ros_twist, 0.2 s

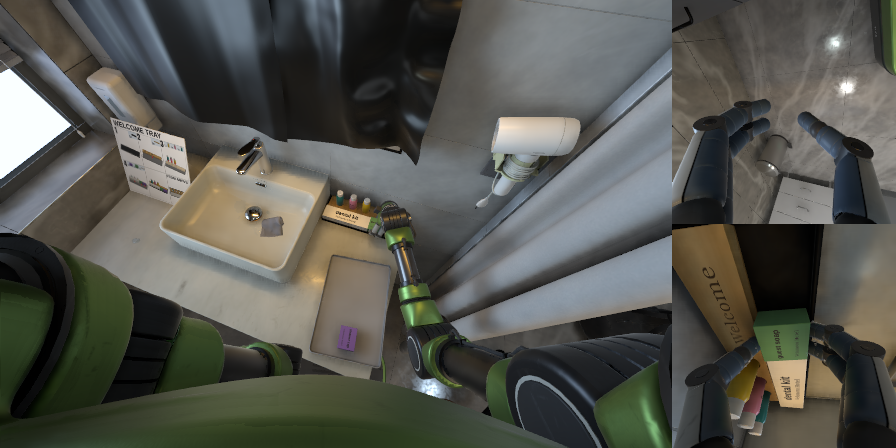R 592 -103 838, 17 20 -97, -96 23 -12, 48, tips 0 -33 145, 12 32 146, -12 32 146. L 47 479 743, 0 34 -94, -51 -81 -30, 30, tips 0 24 145, 12 -23 146, -12 -23 146. Base. Camera 98 7 1692, 49 5 -87, 9 -100 0

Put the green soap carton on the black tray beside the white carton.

right_twist: {linear: {x: 0.000, y: 0.000, z: 0.000}, angular: {x: 0.00, y: 0.00, z: 0.00}}
right_gripper: {position: 0.048}
right_thumb: {thumb_x: 0.000, thumb_y: -0.041, thumb_z: 0.005}
right_index: {index_x: 0.000, index_y: 0.035, index_z: 0.005}
right_middle: {middle_x: 0.000, middle_y: 0.035, middle_z: 0.005}
left_twist: {linear: {x: 0.000, y: 0.000, z: 0.000}, angular: {x: 0.00, y: 0.00, z: 0.00}}
left_gripper: {position: 0.030}
left_thumb: {thumb_x: 0.000, thumb_y: 0.000, thumb_z: 0.000}
left_index: {index_x: 0.000, index_y: 0.000, index_z: 0.000}
left_middle: {middle_x: 0.000, middle_y: 0.000, middle_z: 0.000}
cmd_vel: {linear: {x: 0.000, y: 0.000}, angular: {z: 0.00}}
